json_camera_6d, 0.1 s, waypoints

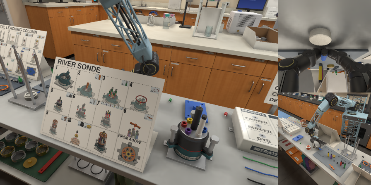R -135 12 854, -65 50 58, -40 42 -81, 11, tips 0 -19 175, 30 112 167, 0 15 177, -30 109 169. Base. Camera 480, 6 -86 -51
{"arm": {"position": [-0.135, 0.012, 0.854], "rotation": [0.643, 0.763, 0.071, -0.404, 0.417, -0.815], "gripper": 0.011, "thumb": [0.000, -0.019, 0.175], "index": [0.030, 0.112, 0.167], "middle": [0.000, 0.015, 0.177], "ring": [-0.030, 0.109, 0.169]}, "base": [0.000, 0.000, 0.000]}

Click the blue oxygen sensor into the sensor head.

{"arm": {"position": [-0.135, 0.010, 0.853], "rotation": [0.642, 0.764, 0.069, -0.417, 0.423, -0.805], "gripper": 0.000, "thumb": [0.000, -0.010, 0.172], "index": [0.030, 0.105, 0.172], "middle": [0.000, 0.000, 0.171], "ring": [-0.030, 0.102, 0.173]}, "base": [0.000, 0.000, 0.000]}
